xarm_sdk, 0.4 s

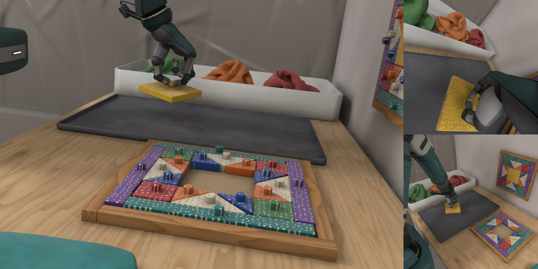R 445 218 873, -6 -9 -99, 85 52 -10, 2, tips 18 34 107, 18 57 108, 6 45 62. Base. Camera 586 -661 1033, -7 96 -28, 99 10 9
arm.set_servo_cartesian([445.3, 218.2, 873.3, -174.3, 2.4, 121.9])
arm.set_gripper_position(19)
arm.move_thumb(17.6, 33.7, 106.5)
arm.move_index(18.4, 56.9, 108.3)
arm.move_middle(6.4, 44.7, 62.3)
base.move(0.0, 0.0, 0.0)

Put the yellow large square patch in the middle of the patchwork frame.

arm.set_servo_cartesian([518.5, 115.7, 878.2, -174.6, -1.5, 99.6])
arm.set_gripper_position(0)
arm.move_thumb(17.8, 37.6, 104.9)
arm.move_index(19.2, 53.1, 105.8)
arm.move_middle(6.4, 44.7, 62.2)
base.move(0.2, 0.0, 0.0)
